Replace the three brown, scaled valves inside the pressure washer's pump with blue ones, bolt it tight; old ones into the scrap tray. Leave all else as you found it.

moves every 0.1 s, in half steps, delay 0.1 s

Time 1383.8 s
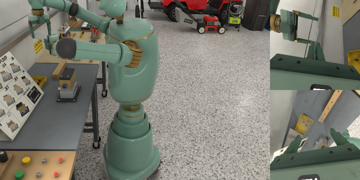C530 R361608597499600501572500570093e400577654 L373609579431501572501600499005e434584476

R488444512
R487446515
R490458510
R495472507
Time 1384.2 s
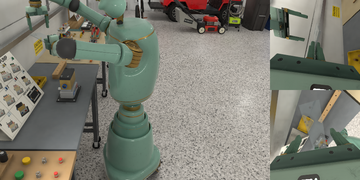C530 R358597599499600500572500570093e403569651 L373609579431501572501600499005e434584476

hold
hold
hold
hold
hold
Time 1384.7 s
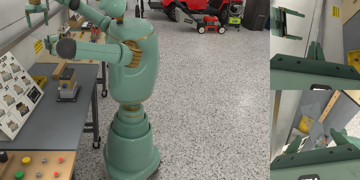C530 R358595600499600501572500570093e403567649 L373609579431501572501600499005e434584476

B493501500
B480503500
B467505500
B456507499
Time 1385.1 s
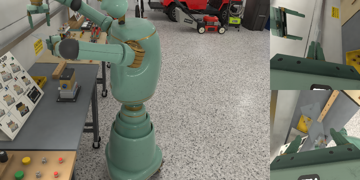C530 R363596600500600501572500570093e407567650 L378610579431502572502600499005e438584476

B447508500
B443509500
B442509500
B445508500
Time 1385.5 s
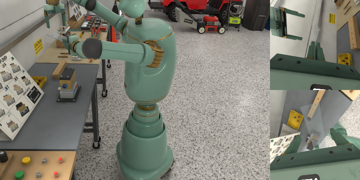C530 R387595603499600501572500570093e430567652 L402609582431501572501600499005e460584479

B452507500
B462506500
B474504500
B488502500
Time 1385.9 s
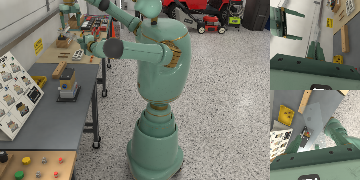C530 R407594605499600501572500570093e451567654 L422609584431501572501600499005e481584481

B497501497
R494502499 B498500492
B496499486
B494499480
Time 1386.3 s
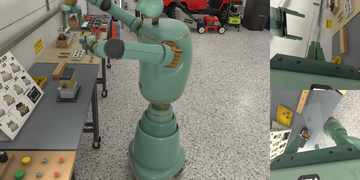C530 R408595607499600501573500568093e455567656 L423610586432501573501600499005e484584482

B491500474
B490500468
B488499462
B486499457
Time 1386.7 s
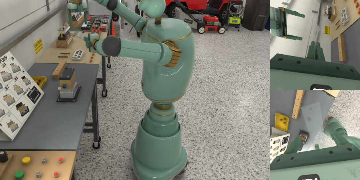C530 R416595621499600501579500562093e465567664 L429609599439501579501600499005e480584489

B484500452
B482500446
B481500442
B480500438
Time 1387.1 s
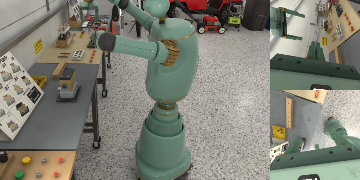C530 R431595644499600501587500549093e484567678 L440609620451501587501600499005e474584502

B478499433
L502498500 B477499430
B476500427
B474500424
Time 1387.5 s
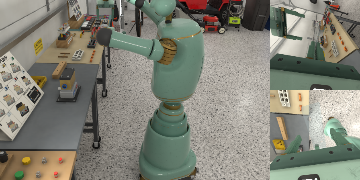C530 R456595671500600501595500530093e515567693 L460609645471501596501600499005e469584523

B474500421
B473500419
B473500418
B473500417
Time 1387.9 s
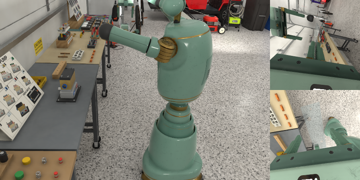C530 R492595694500600501600500506093e554567701 L489610669495501600501600499005e468584547

B472500416
B472500416
B472500416
B472500416
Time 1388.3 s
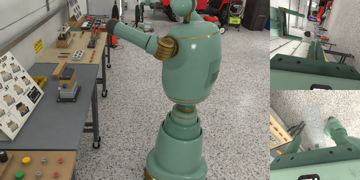C530 R535595709500600501598500480093e596567700 L526609685520501598500600499005e474584573

B473500418
B474500420
B474500421
B475500424
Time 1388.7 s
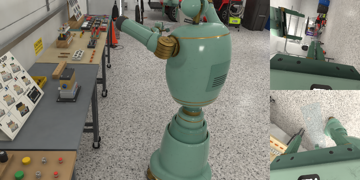C530 R579595712500600501590500456093e636567688 L564609691544501590500600499005e486584596

B476500427
B477500430
B478500434
B479499438
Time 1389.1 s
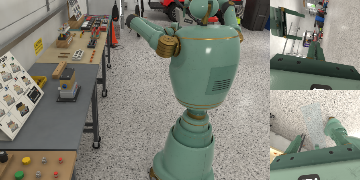C530 R617595706500600501578500438093e668567669 L598609688563501578499600499005e502584613

B481499442
B483500447
B484500452
B486499458
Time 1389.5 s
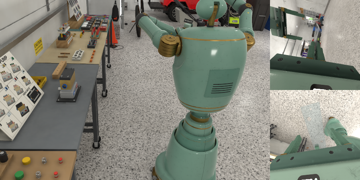C530 R645595695500600501566500425093e691567650 L624609681575501566499600499005e516584624

B488499463
B489500468
B491500474
B494500480
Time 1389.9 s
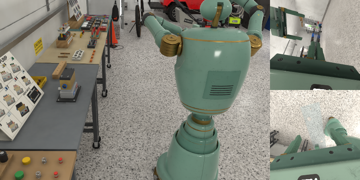C530 R662595686501600501558500418093e703567635 L639609674582501557499600499005e527584629

B496500487
B497500493
hold
hold
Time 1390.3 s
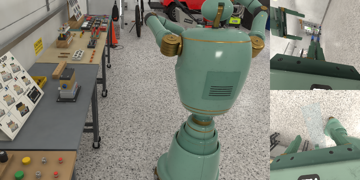C530 R667595683501600501555500416093e707567628 L644609672584501554499600499005e531584631

hold
hold
hold
hold
R500500498 L500500498
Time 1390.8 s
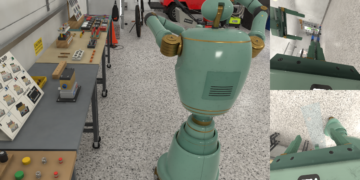C530 R667595683501600501555500416093e707567628 L644609672584501554499600499005e531584631

R500508500e500506502 L500508500500500500500e493526505
R500518500e502514502 L500516500e487552508
R500526502e505522503 L500526500e486564513
R500530502e505528505 L500532500e488568514
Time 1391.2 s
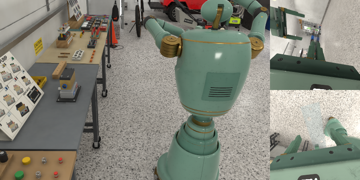C530 R667598683501600501555500416093e707569629 L644612672584502555499600499005e530590632

R500538500e508538509 L500538500e489574516
R500546500498500500500e510544510 L500546500500500498500e491580516
R500554500e512546512 L500552500e491586516
R500548498e512544510 L500546500e493576516
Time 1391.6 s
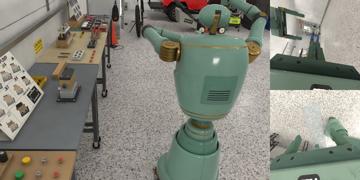C530 R667608683501600500555500416093e709577630 L644622672584502555499600498005e527605636

R500540498e510542510 L500540500500500500500e495562515
R500536498e508538509 L500538498e495558515
R500538500e508540511 L500538498e495560517
R500542500e508544511 L500540500e497564517
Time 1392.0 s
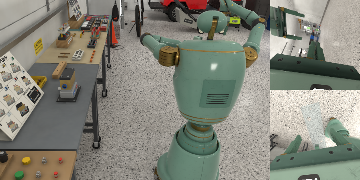C530 R667617683501600500555500416093e712586633 L644632672584502555499600498005e526620639

R500542500e510544510 L500542500e497564517
R500538498e508542511 L500540498e497560517
R500540498e508542513 L500538498e499562516
R500540498e508542511 L500538500e499560516
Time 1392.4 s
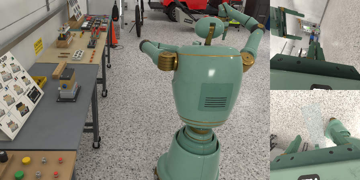C530 R667627684501600500555500416093e714596635 L643641673584502555499600498005e526634643

R500536500e508540511 L502536500e499558518
R500538500e507542513 L502538498e501562518
R500540498e508542513 L500538498e499562518
R500540498e508544513 L500540498e499564518
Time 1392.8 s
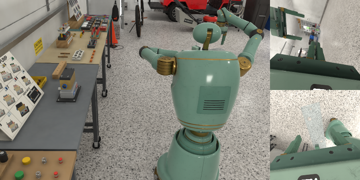C530 R667636684501600500555500416093e716605638 L644650673584502555499600498005e526647647

R500540498e508544513 L500540498e501566518
R500542498e508544513 L502540498e503566518
R500536498e508542513 L502536498e503562518
R500536498e507540513 L500536498e503562518
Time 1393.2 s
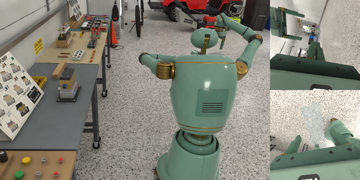C530 R667645684501600500555500416093e718615640 L644660673584502555499600498005e526661651

R499540496e508544513 L500538498e503566518
R500538498e508544513 L500538498e505566517
R502536498e507542513 L502536498e505564517
R501536496e508542513 L502536498e507568517
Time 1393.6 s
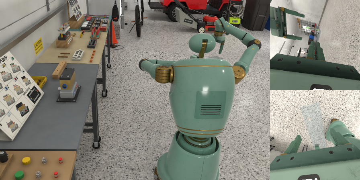C530 R667654684501600500555500416093e720625643 L643668673584502555499600498005e527674655

R499536496e507542513 L501536496e507570517
R500536498e507542513 L500536498e509572515
R501532496e506540511 L499532496e511570514
R501526496e506534509 L501524496e513564516
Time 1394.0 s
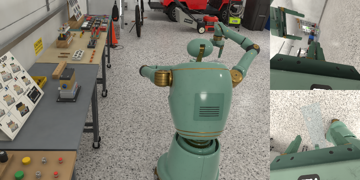C530 R667662683501600500555500416093e722634646 L644677672584502555499600498005e529689658

R499518496e503526507 L501516496e513554514
R499508496502500500500 L499508496502500500500e509542504
R499500496 Le506526497
L501498496
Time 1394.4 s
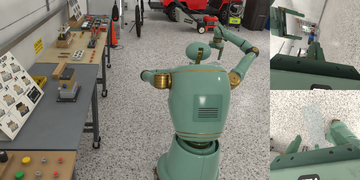C530 R667665683501600501555500416093e723640647 L644680672584502555499600498005e531701661

hold
R500502500
hold
Le501514496
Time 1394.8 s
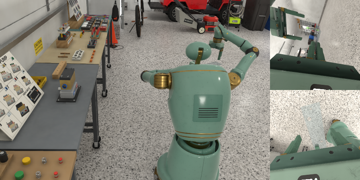C530 R667665683501600501555500416093e723640647 L644680672584502555499600499005e532702661

Le511548484
R500500498 Le525578471
Le536590463
L500498498502500498500e542590455
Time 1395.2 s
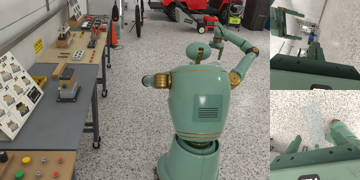C530 R667665683501600501555500416093e723640647 L644680672584502554498600498005e535711657

Le548584450
Le555578445
Le562572439
Le569566436
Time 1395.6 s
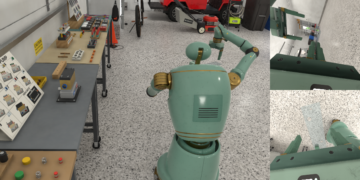C530 R667665683501600501555500416093e723640647 L644680672584502554499600499005e545728647

Le574558431
Le580548426
L494502499500500500500e556532441
L484510503498500502500e511516473
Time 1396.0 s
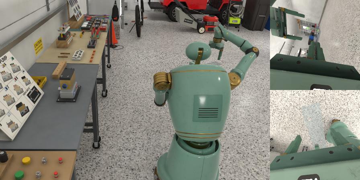C530 R667665683501600501555500416093e723640647 L643680672584502554499600499005e561741633

L467520510497502505500e467506496
L450530516496504509500
L437538520494504511500
L430544527494506511500
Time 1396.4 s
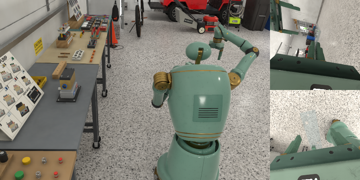C530 R667665683501600501555500416093e723640647 L635685674585508552493600496005e555743630

L428546530494506511500e403490494
L426544528492504514500e408486489
L426544526492504514500e410482485
L425546524494506513500e413480480
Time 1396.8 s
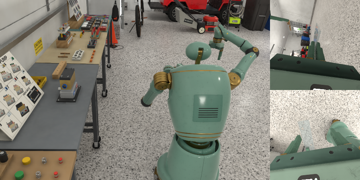C530 R667665683501600501555500416093e723640647 L619696681586519548483598491005e534741629

L427546524494506511500e420478476
L427544524492504512500e428474475
L425542522492504514500e436474475
L426544520494504513500
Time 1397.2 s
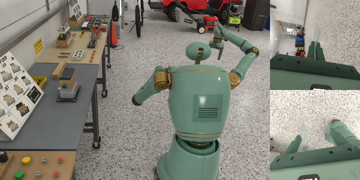C530 R667665683501600501555500416093e723640647 L602706686585530543474596487005e516736624

L430546515494506513500
L432548507492506514500
L433548500492504514500
L435550498493504518500
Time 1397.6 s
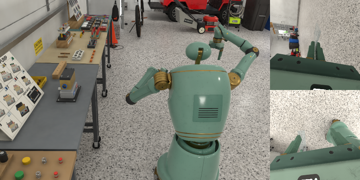C530 R667665683501600501555500416093e723640647 L587716689583541537463591483005e504730618

L437552490494506520500
L437554479494506522500e469480465
L436558471494506522500
L437562467494506522500
